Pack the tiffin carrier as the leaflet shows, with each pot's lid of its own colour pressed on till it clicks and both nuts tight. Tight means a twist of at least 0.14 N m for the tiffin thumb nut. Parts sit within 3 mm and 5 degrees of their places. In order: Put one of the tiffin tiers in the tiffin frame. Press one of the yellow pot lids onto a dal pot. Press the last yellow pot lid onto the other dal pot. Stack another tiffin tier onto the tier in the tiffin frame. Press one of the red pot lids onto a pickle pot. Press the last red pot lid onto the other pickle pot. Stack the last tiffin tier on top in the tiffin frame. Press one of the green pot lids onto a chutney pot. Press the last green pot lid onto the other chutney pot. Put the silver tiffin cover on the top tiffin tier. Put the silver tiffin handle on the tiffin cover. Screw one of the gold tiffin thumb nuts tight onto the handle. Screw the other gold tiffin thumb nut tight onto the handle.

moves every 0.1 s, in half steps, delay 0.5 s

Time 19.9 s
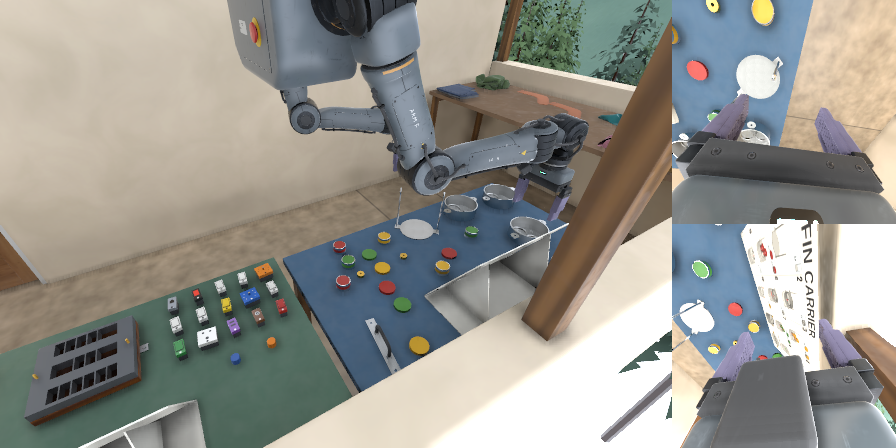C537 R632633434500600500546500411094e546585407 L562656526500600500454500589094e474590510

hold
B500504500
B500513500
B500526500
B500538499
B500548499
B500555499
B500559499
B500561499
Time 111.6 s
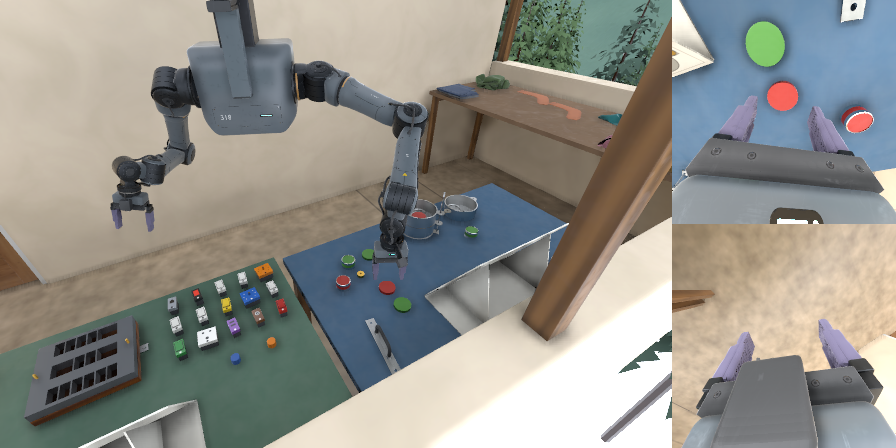C537 R320675479483597482402482496094e336645571 L538696434500600500400500499072e555593497

L500546500
L500546500
L500538500
L500526500
L500516500
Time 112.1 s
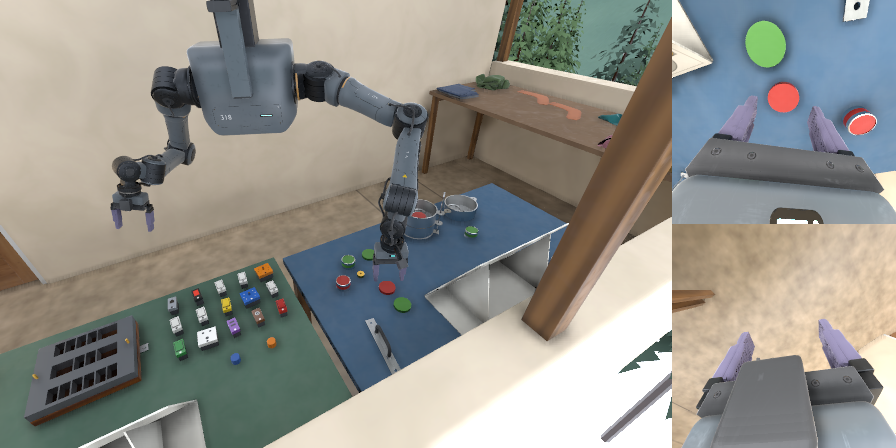C537 R320675479483597482402482496094e336645571 L538699434500600500400500499072e554595496

L500508500
hold
hold
L500500500500500500460
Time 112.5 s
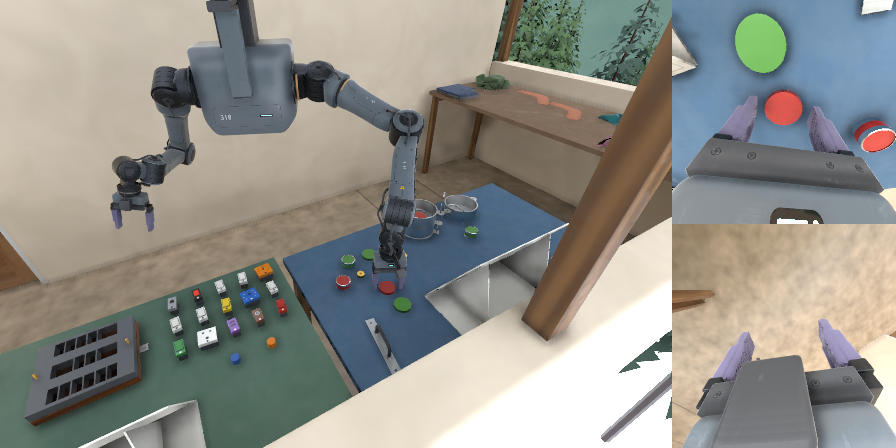C537 R320675479483597482402482496094e336645571 L538708434500600500400500499072e552599495

L500500500500500500460
L500500500500500500460
hold
L500500500500500500460
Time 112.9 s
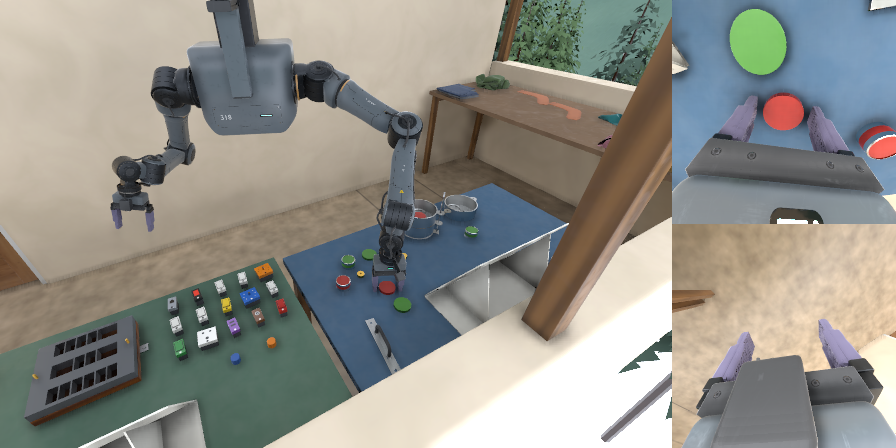C537 R320675479483597482402482496094e336645571 L538710434500600499400500499072e551600495

L500500500500500500460
L500500500500500500490
L500500500500500500490
L500500500500500500490
hold
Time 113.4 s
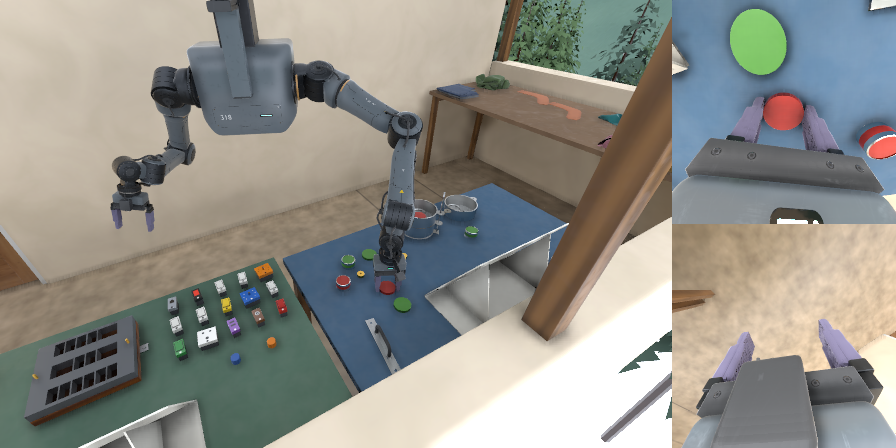C537 R320675479483597482402482496094e336645571 L538710434500600499400500499053e551600495

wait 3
L500482500e506484500
L498464501
L491458502500502500500
L475464508500506500500
L449468518500512500500
L427472526501516502500
L417474529503518500500
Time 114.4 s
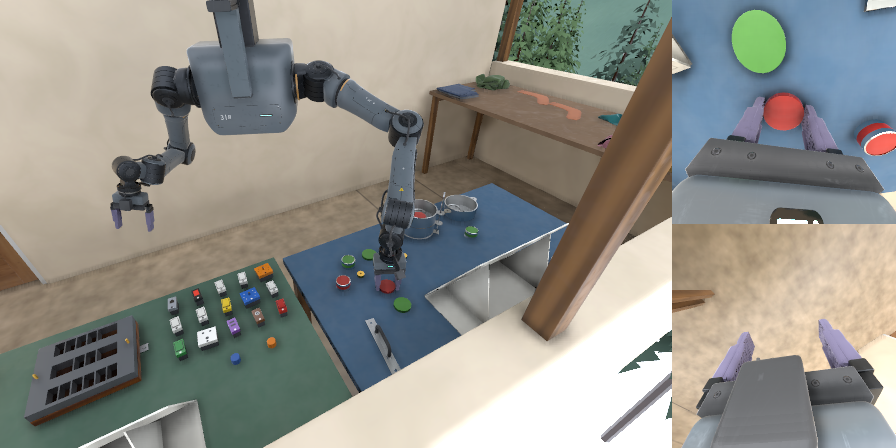C537 R320675479483597482402482496094e336645571 L538707434500600499400500499053e552598495

L413476531502520499500
L413480528500520500500
L420484527501518502500
L440488520501512502500
